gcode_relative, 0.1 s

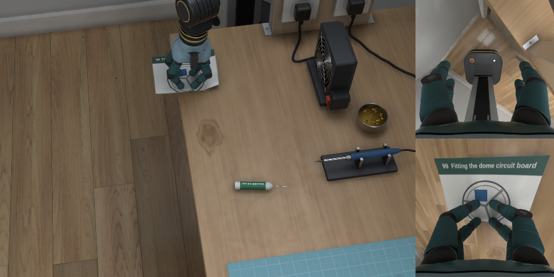R 152 -564 17, -9 -10 -99, 71 69 -13, 14, tips 18 -15 131, 19 15 131, -19 15 131, -19 -15 131. L 347 -17 101, 0 0 -100, 0 -100 0, 112, tips 19 66 131, 19 -66 131, -19 -66 131, -19 66 131. Camera 732 -1248 1121, -33 44 -83, 80 60 -1

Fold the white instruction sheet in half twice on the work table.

T1 G91 G1 X-4.6 Y-0.4 Z0.0 A0.0 B0.0 C0.0 S15.3
